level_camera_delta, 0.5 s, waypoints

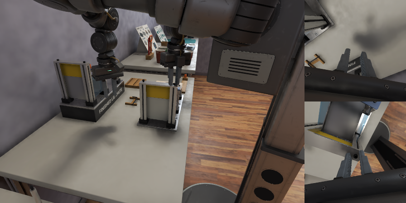R 91 273 681, 0 100 0, 93 0 37, 20. L -172 320 665, 0 100 0, -86 0 -52, 26. Base. Camera 1301, 0 47 88, 100 -1 0

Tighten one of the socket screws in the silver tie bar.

R501499500500361500500 L500500500 B500500500
